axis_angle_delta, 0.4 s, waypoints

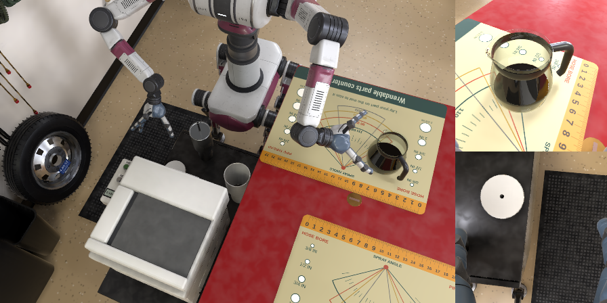R 548 -221 209, 52 9 -85, 17 -99 0, 126, tips 0 -76 145, 23 101 130, 0 74 147, -23 101 130. L 500 643 572, -38 85 -37, 92 40 -1, 126, tips 0 101 125, 23 -102 129, 0 -102 129, -23 -102 129. Camera 1240 551 1810, -40 -24 -89, -38 92 -8

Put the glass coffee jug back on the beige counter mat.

right position: 0.0 0.0 0.0; thumb: 0.0 0.0 0.0; index: 0.0 0.2 -0.2; middle: 0.0 0.0 0.0; ring: 0.0 0.1 -0.1
left position: 0.4 -0.8 3.0; rotation: -0.85 -0.38 -0.36 4.6; thumb: 0.0 0.1 0.0; index: 0.0 -0.1 0.0; middle: 0.0 -0.1 0.0; ring: 0.0 0.0 0.0
